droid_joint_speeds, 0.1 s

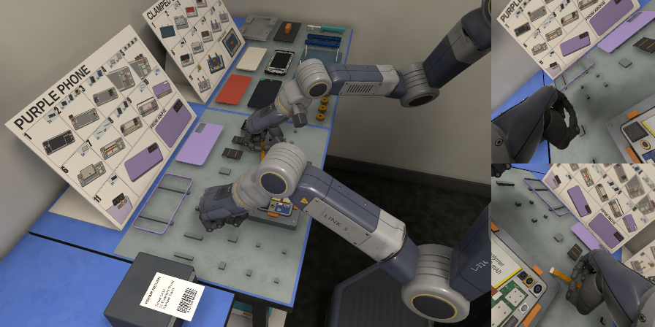R joints 41 31 -70 92 17 -67 22, 527 -115 7, -1 1 -100, 98 21 -1, 0, tips 17 36 106, 20 53 108, 7 45 65, -10 42 57, -22 41 53. L joints -6 18 -3 96 -5 -76 8, 532 147 35, 0 0 -100, -100 0 0, 0, tips 18 -40 106, 19 -51 107, 7 -44 64, -10 -43 57, -22 -41 52. Torso joints 580. Base. Camera 346 537 636, 23 -67 -71, -95 -30 -3

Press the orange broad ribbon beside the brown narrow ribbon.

[0.00, 0.00, 0.00, 0.00, 0.00, 0.00, 0.00, 1.00, 0.000, 0.000, 0.000, 0.000, 0.000, 0.000, 0.000, 0.000, 0.000, 0.000, 0.000, 0.000, 0.000, 0.000, 0.000, 0.00, 0.00, 0.00, 0.00, 0.00, 0.00, 0.00, 1.00, 0.000, 0.000, 0.000, 0.000, 0.000, 0.000, 0.000, 0.000, 0.000, 0.000, 0.000, 0.000, 0.000, 0.000, 0.000, 0.000, 0.000, 0.000, 0.00]
